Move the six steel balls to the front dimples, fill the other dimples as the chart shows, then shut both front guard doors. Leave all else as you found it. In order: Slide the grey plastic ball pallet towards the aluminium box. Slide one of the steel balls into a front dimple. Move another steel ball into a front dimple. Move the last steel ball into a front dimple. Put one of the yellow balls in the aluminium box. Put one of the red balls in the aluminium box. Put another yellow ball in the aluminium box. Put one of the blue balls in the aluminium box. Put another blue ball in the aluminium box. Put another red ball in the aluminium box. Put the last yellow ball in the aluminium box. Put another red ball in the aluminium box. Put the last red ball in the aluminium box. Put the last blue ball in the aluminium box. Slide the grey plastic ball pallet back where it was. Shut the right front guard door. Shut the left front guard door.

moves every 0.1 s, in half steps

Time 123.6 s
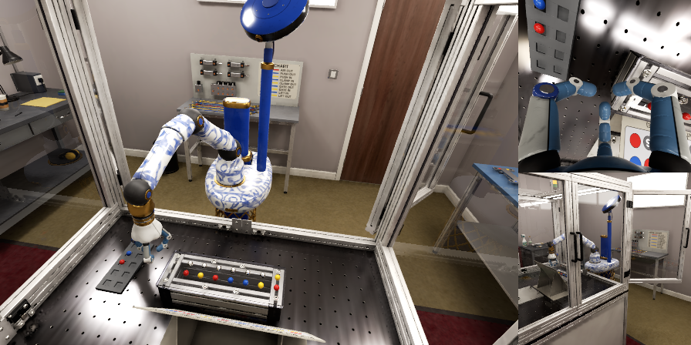C531 R414675402500600500594500467027t500478633i519511633m482511633e440587475

R378504546
R388512542
R400526537
R419542531
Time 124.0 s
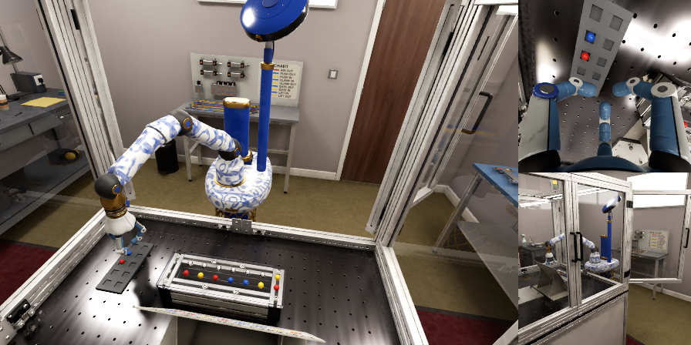C531 R390678411500600500594500467027t500478633i519511633m482511633e429591478

R440558523
R464564513
R481562506
R493552504
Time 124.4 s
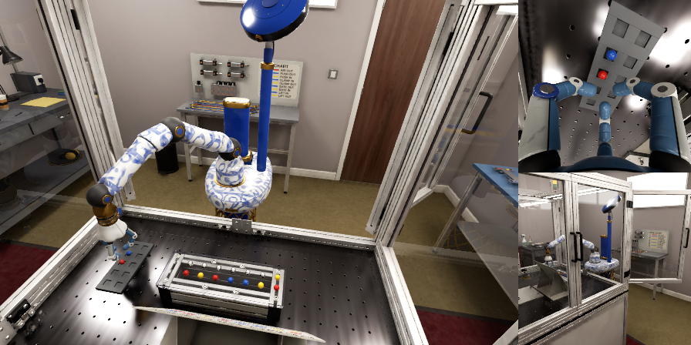C531 R381691415500600500594500467027t500478633i519511633m482511633e423598477

R498542501
R500530500
R502520499
R501510502
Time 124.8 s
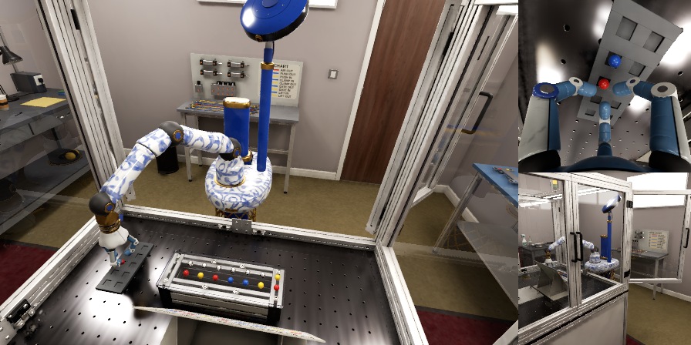C531 R381698415500600500594500467027t500478633i519511633m482511633e422601476

R500504500
hold
hold
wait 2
R500508500
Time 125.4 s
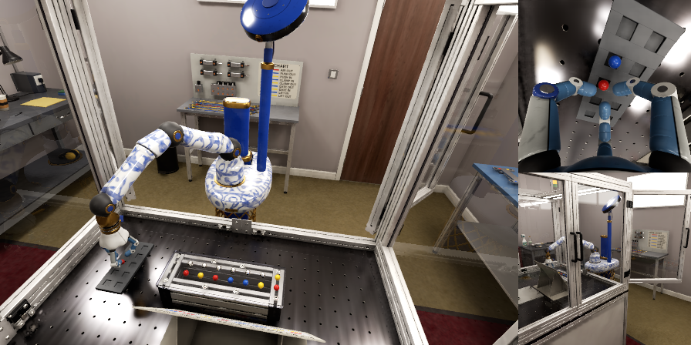C531 R381699415500600500594500467027t500478633i519511633m482511633e422601476

R500516500
R499524498
R500524500
R500520500
